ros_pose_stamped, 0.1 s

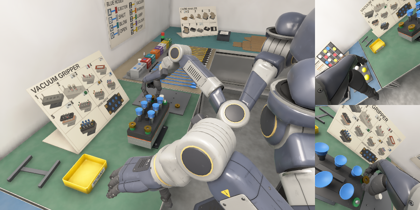R 527 -104 936, -1 0 -100, 100 4 -1, 21, tips 15 28 124, 25 63 126, 7 65 125, -10 40 66, -22 39 59. L 335 356 1000, 0 0 -100, -100 0 0, 96, tips 15 12 123, 21 -106 124, 4 -106 125, -13 -107 122, -28 -104 102. Base. Camera 210 572 1411, 32 -75 -57, -92 -40 0
right_pose: {position: {x: 0.5268, y: -0.1044, z: 0.9359}, orientation: {x: -0.693, y: -0.721, z: 0.004, w: 0.001}}
right_gripper: {position: 0.0212}
right_thumb: {thumb_x: 0.0153, thumb_y: 0.0279, thumb_z: 0.1244}
right_index: {index_x: 0.0245, index_y: 0.0633, index_z: 0.1262}
right_middle: {middle_x: 0.0065, middle_y: 0.0650, middle_z: 0.1252}
right_ring: {ring_x: -0.0100, ring_y: 0.0402, ring_z: 0.0657}
right_little: {little_x: -0.0217, little_y: 0.0387, little_z: 0.0593}
left_pose: {position: {x: 0.3351, y: 0.3562, z: 0.9996}, orientation: {x: 0.707, y: -0.707, z: 0.000, w: 0.002}}
left_gripper: {position: 0.0960}
left_thumb: {thumb_x: 0.0150, thumb_y: 0.0120, thumb_z: 0.1231}
left_index: {index_x: 0.0211, index_y: -0.1056, index_z: 0.1242}
left_middle: {middle_x: 0.0040, middle_y: -0.1062, middle_z: 0.1253}
left_ring: {ring_x: -0.0126, ring_y: -0.1069, ring_z: 0.1215}
left_little: {little_x: -0.0282, little_y: -0.1044, little_z: 0.1022}
base: {forward: 0.0000, left: 0.0000, turn_left: 0.000}

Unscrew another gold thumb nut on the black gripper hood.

right_pose: {position: {x: 0.5273, y: -0.1046, z: 0.9363}, orientation: {x: -0.513, y: -0.858, z: -0.001, w: 0.002}}
right_gripper: {position: 0.0032}
right_thumb: {thumb_x: 0.0173, thumb_y: 0.0479, thumb_z: 0.1184}
right_index: {index_x: 0.0225, index_y: 0.0523, index_z: 0.1222}
right_middle: {middle_x: 0.0055, middle_y: 0.0560, middle_z: 0.1222}
right_ring: {ring_x: -0.0100, ring_y: 0.0402, ring_z: 0.0627}
right_little: {little_x: -0.0207, little_y: 0.0397, little_z: 0.0573}
left_pose: {position: {x: 0.3351, y: 0.3565, z: 0.9995}, orientation: {x: 0.707, y: -0.707, z: 0.000, w: 0.002}}
base: {forward: -0.0002, left: -0.0001, turn_left: 0.000}
